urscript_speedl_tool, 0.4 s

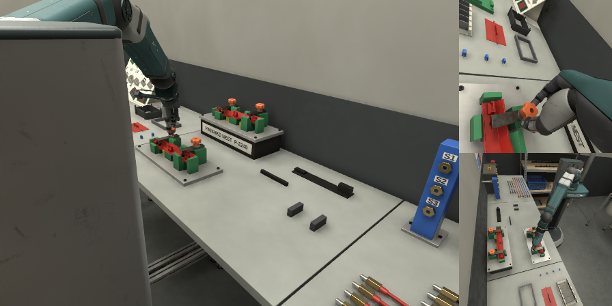R -199 370 1008, 0 100 0, 10 0 99, 14, tips 15 25 125, 15 65 125, 7 44 72. Base. Camera 445, 1 42 91, 100 -3 0

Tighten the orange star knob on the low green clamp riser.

speedl(in_tool([0.000, 0.000, 0.000, 0.00, 0.00, 0.00]), a=5)
rq_move(198)
set_thumb([-0.028, -0.007, 0.000])
set_index([0.022, 0.008, 0.000])
set_middle([0.000, 0.000, 0.000])
set_base([0.000, 0.000, 0.000])
